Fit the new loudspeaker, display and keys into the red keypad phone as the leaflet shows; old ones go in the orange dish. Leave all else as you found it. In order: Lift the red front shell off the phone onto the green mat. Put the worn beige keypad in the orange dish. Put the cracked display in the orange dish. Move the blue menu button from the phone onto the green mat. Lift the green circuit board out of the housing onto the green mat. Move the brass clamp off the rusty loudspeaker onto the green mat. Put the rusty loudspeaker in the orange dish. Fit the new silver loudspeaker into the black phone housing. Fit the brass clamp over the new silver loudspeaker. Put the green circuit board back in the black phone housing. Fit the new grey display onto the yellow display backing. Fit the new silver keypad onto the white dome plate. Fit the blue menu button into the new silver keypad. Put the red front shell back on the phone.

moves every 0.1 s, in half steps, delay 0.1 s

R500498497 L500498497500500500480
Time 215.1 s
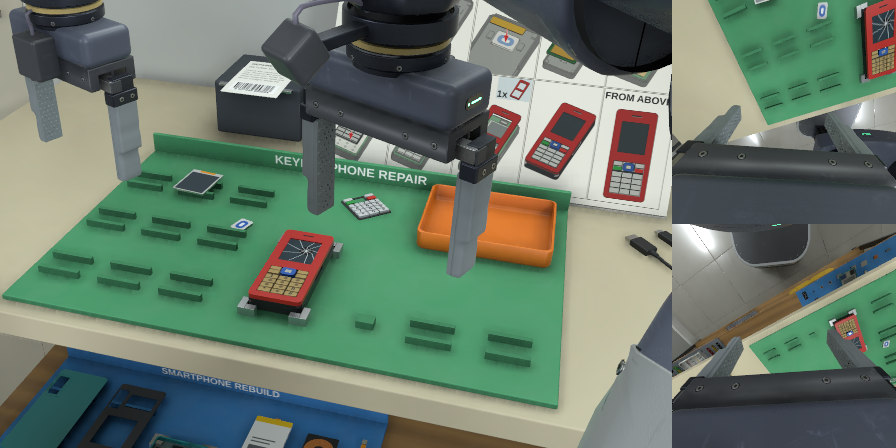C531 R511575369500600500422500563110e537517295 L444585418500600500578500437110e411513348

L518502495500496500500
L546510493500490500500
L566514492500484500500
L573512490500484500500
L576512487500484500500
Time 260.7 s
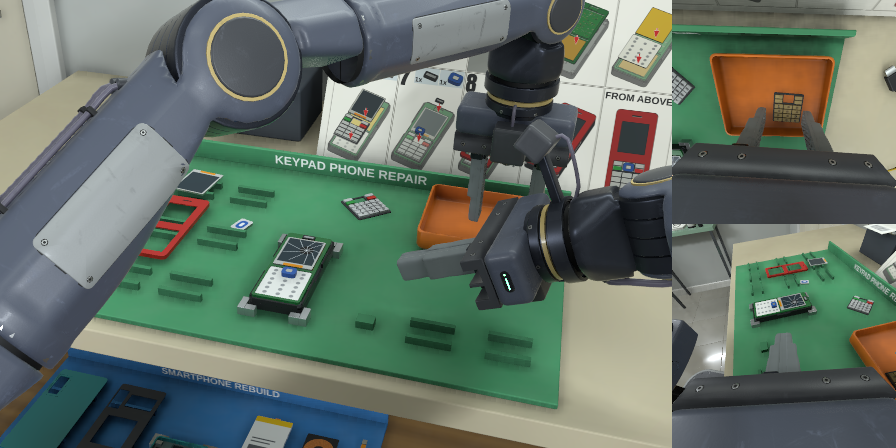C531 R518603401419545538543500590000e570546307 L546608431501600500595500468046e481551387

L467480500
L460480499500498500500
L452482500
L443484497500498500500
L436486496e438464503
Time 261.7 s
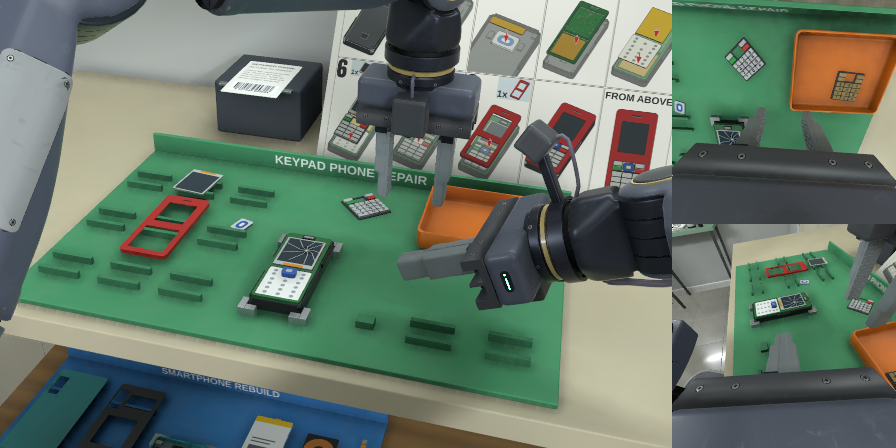C531 R518603401419545538543500590000e570546307 L520602430500600501596500471046e455532386

L433506473
L439506472499498501500
L445506472
L452508473500498500500
L460508475500498500500
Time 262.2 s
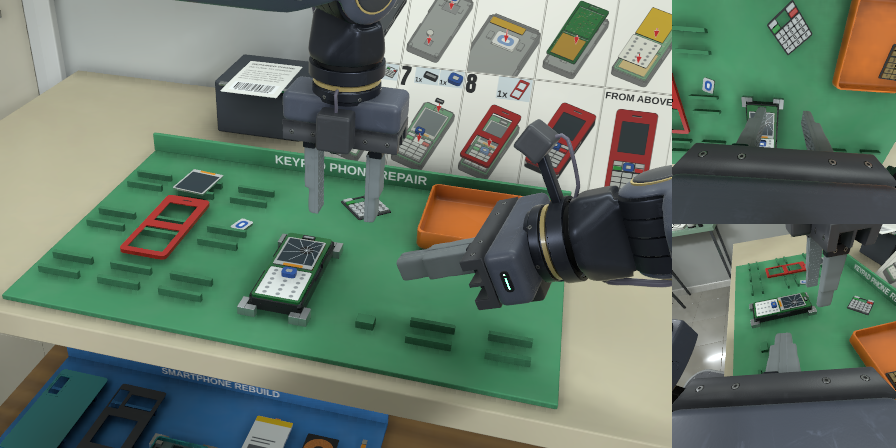C531 R518603401419545538543500590000e570546307 L503603424500600501596500473046e441524380

L469508478
L475510480500498500500
L479512481
L485510487
L491510492
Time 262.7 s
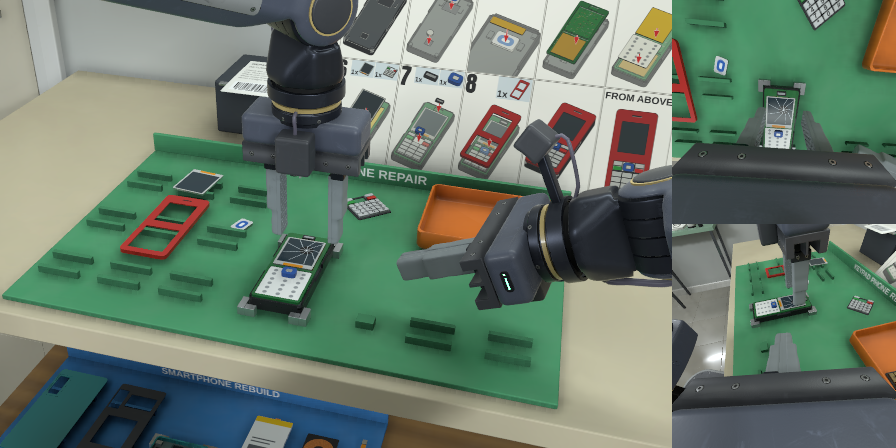C531 R518603401419545538543500590000e570546307 L495606418501600501597500474046e434521375

L495510493
L498508496500498500500
L498504496
hold
hold
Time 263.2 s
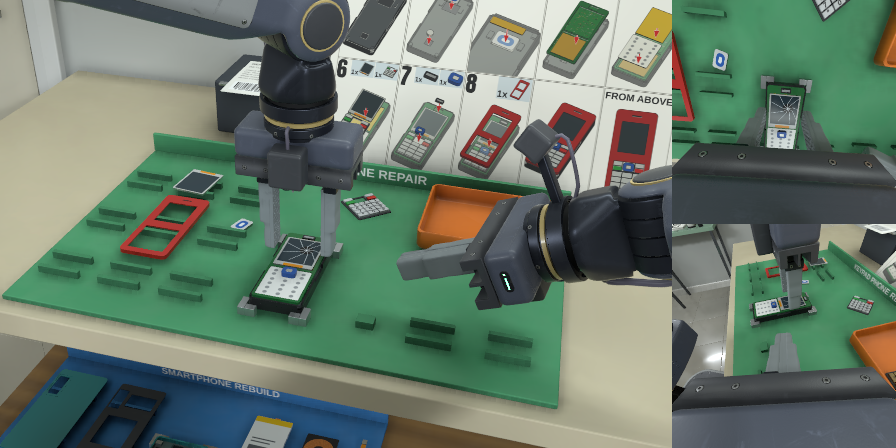C531 R518603401419545538543500590000e570546307 L494609417500600501597500475046e434521375

hold
L500500500500500500503
L500504500
hold
L499504499499502501500
L500504500499502501503
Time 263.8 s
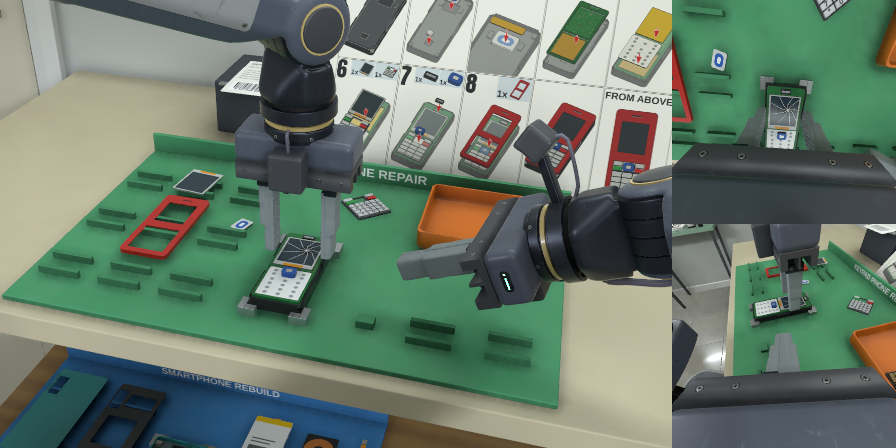C531 R518603401419545538543500590000e570546307 L494610417500600500597500475046e434521375

L500504500500500500503
L499502499500500500503
L499500499500500500496
hold
hold
L500498497500500500506
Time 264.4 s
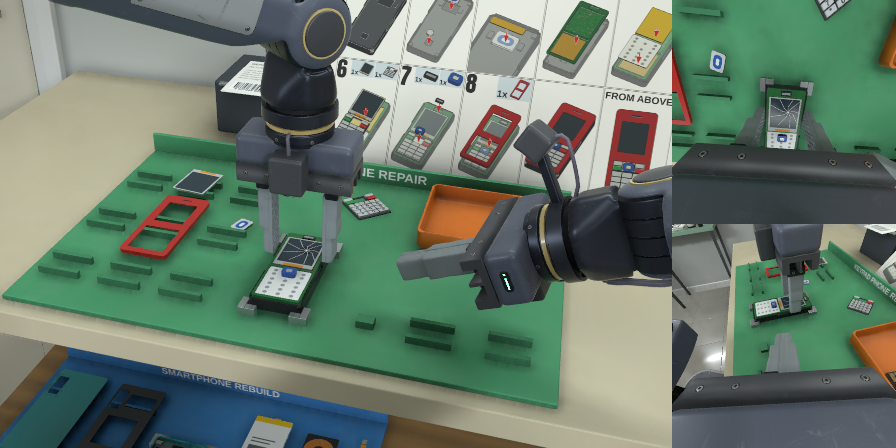C531 R518603401419545538543500590000e570546307 L494611418500600500597500474049e435521376

hold
hold
L500500497501500499500
hold
hold
L497498497
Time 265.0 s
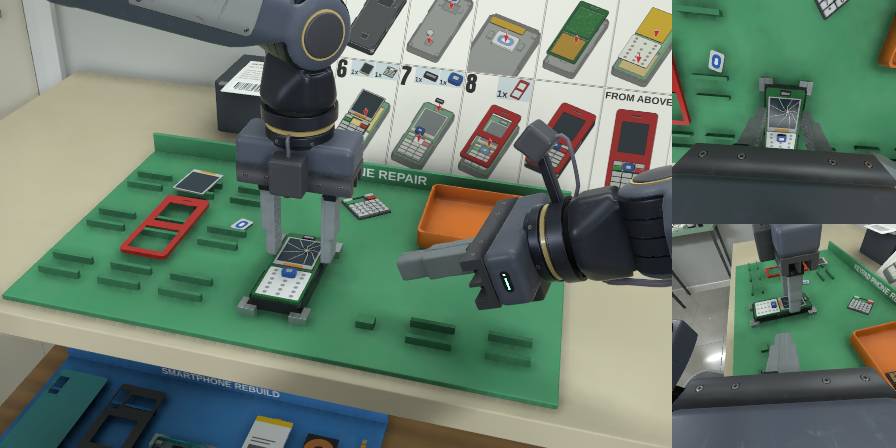C531 R518603401419545538543500590000e570546307 L494611417500600500597500474045e434521376

hold
hold
L500500500500502500496
hold
L500498497500500500496
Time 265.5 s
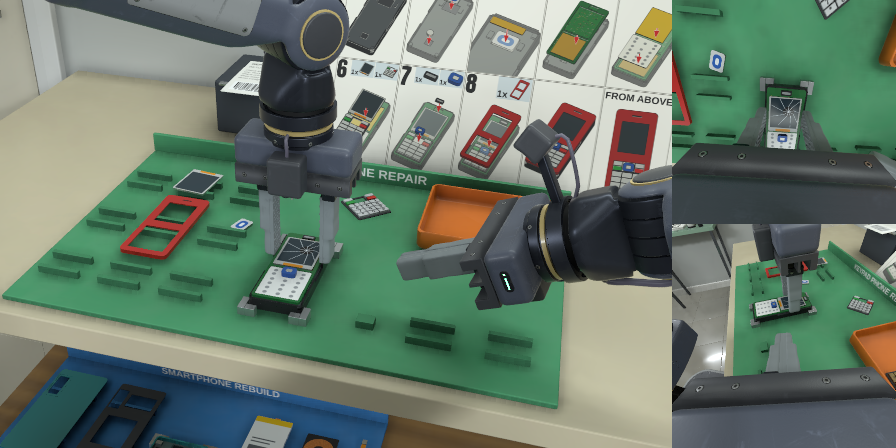C531 R518603401419545538543500590000e570546307 L494611417500600500596500474045e434521376

hold
L500498497500500500496
hold
L499498499500500500496
L499498499500500500505
L499498499501500499505
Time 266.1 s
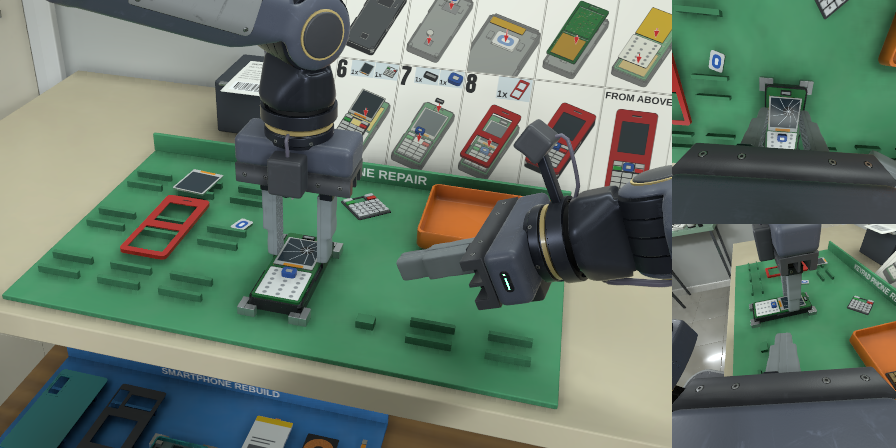C531 R518603401419545538543500590000e570546307 L494611417500600500597500474040e434521376

hold
hold
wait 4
L501496499
L501494499
hold
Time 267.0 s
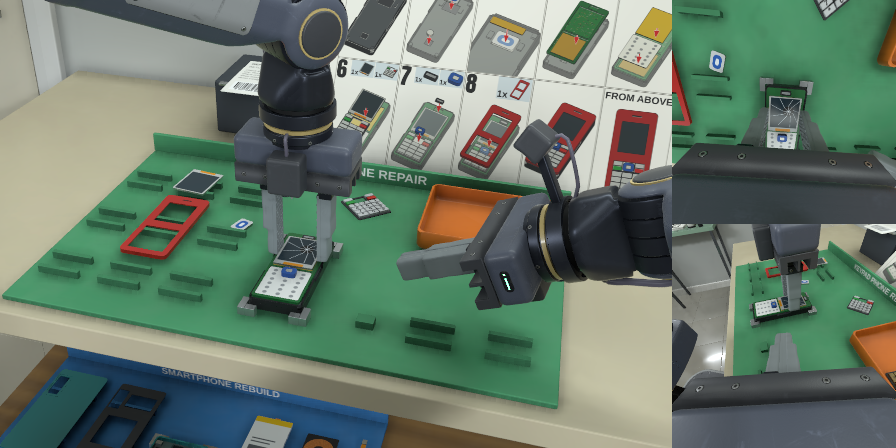C531 R518603401419545538543500590000e570546307 L494611417501600500597499474039e434521376

L499496499
L499494499
hold
L500496497
hold
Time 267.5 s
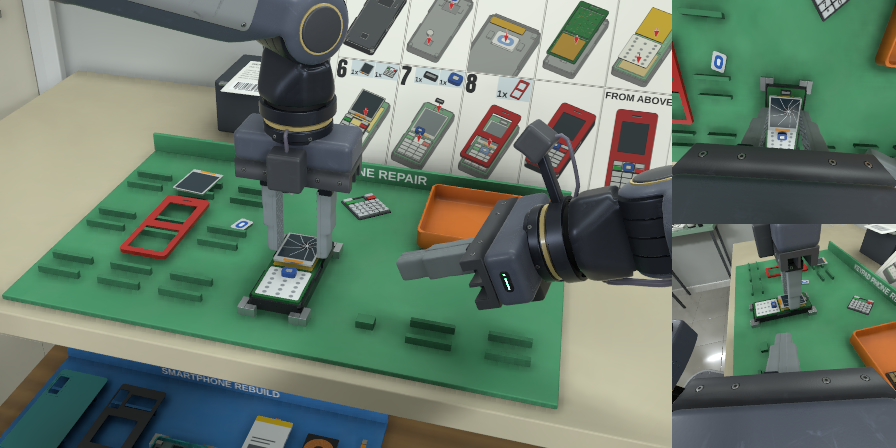C531 R518603401419545538543500590000e570546307 L494610417501600500597499474039e434521375

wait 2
L500492500
L501486501
L504482504
L507482507
L511484512
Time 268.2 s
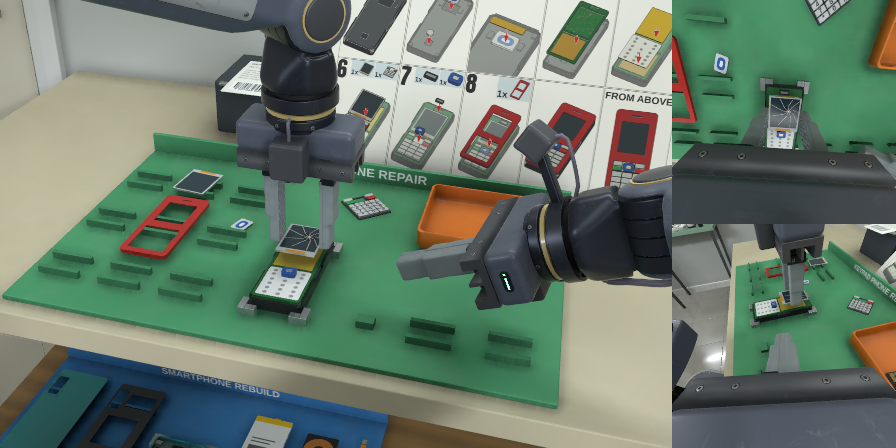C531 R518603401419545538543500590000e570546307 L494607418501600500596499474039e434521375

L515486516
L523486523
L530486530
L540490533
L550492534
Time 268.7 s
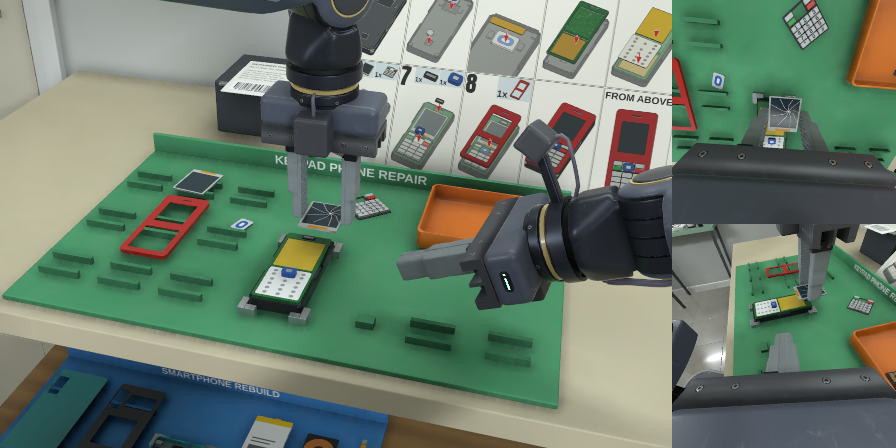C531 R518603401419545538543500590000e570546307 L501604425501600500597499474039e438523378

L557494532501500501500
L563494532
L567494533
L567496533
L565500529
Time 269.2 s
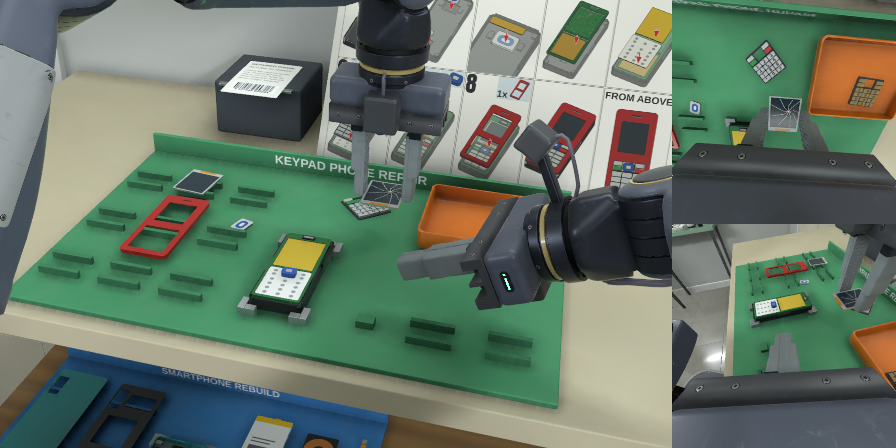C531 R518603401419545538543500590000e570546307 L517602434500600500597500474039e453532386

L567504525
L561506519500498500500
L553508515
L542512510
L534516507
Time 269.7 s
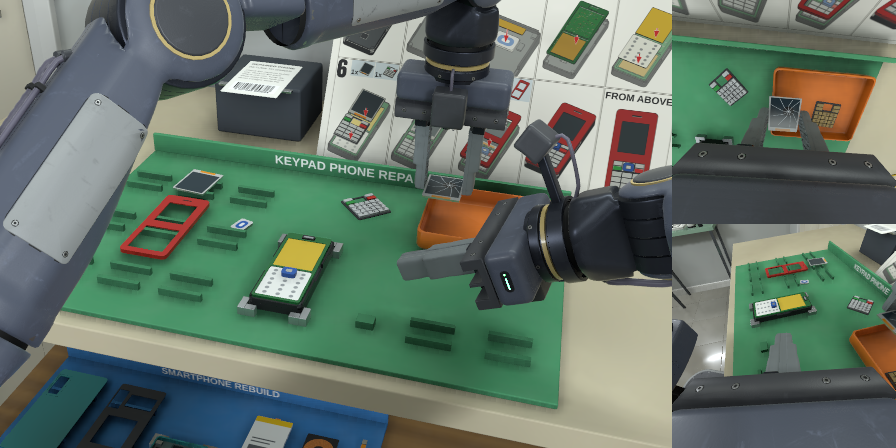C531 R518603401419545538543500590000e570546307 L533604440500600500597500475039e471545390

L526518504
L519518503
L511520502
L507520501
L503520500
